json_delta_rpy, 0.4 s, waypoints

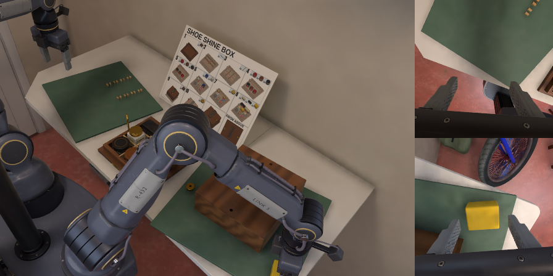R 352 -535 969, 0 1 -100, -91 -41 0, 74. L 356 406 1120, 0 0 -100, 26 -96 0, 80. Base. Camera -108 -627 1825, 55 44 -71, 66 -75 5

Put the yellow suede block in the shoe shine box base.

{"right": {"position": {"x": 1.6, "y": 0.6, "z": -26.2}, "rotation": {"roll": -0.4, "pitch": -0.4, "yaw": -0.8}}, "left": {"position": {"x": 0.1, "y": 0.1, "z": -0.1}}, "base": {"forward": 0.0, "left": -0.1, "turn_left": 0.0}}
